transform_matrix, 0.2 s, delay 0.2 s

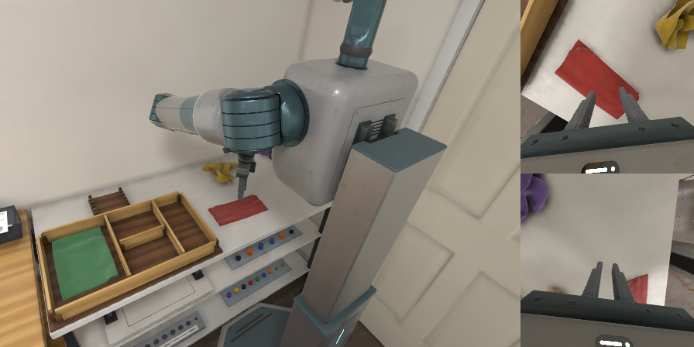R 579 -325 121, -22 13 -97, -91 33 26, 22. L 463 -63 75, 0 0 -100, 70 -71 0, 55. Base. Camera -319 550 855, 62 -56 -56, -60 -79 12
right matrix: -0.356 -0.908 -0.223 0.579 -0.934 0.333 0.133 -0.325 -0.046 0.255 -0.966 0.121; gripper: 0.022
left matrix: 0.710 0.704 -0.001 0.463 0.704 -0.710 0.001 -0.063 -0.001 -0.001 -1.000 0.075; gripper: 0.055
base: 0.000 0.000 0.000

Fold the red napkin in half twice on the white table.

right matrix: -0.356 -0.908 -0.223 0.579 -0.933 0.333 0.132 -0.325 -0.046 0.255 -0.966 0.121
left matrix: 0.902 0.431 -0.004 0.454 0.431 -0.902 0.003 -0.093 -0.002 -0.004 -1.000 0.072; gripper: 0.058
